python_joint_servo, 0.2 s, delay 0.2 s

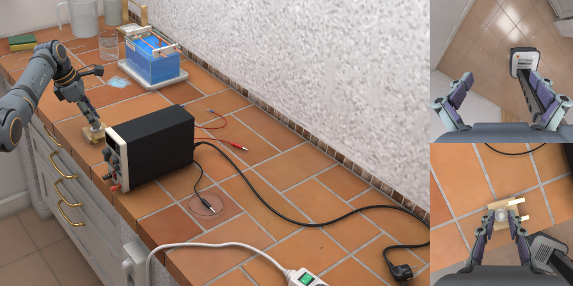R joints 58 -2 38 -23 -88 69, 701 -282 58, 15 -37 -91, -93 -37 0, 28. L joints -2 134 119 129 -69 22, 402 338 267, 0 0 -100, 0 -100 0, 106. Torso joints 729. Camera -479 -742 908, 80 7 -60, 13 -99 5
right.servo_j([1.019, -0.034, 0.670, -0.406, -1.535, 1.199])
right.gripper.move(0.028)
left.servo_j([-0.027, 2.332, 2.080, 2.253, -1.203, 0.388])
left.gripper.move(0.106)
torso.move(0.729)

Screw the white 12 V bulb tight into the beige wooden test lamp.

right.servo_j([0.852, -0.004, 0.971, -0.308, -1.537, 0.810])
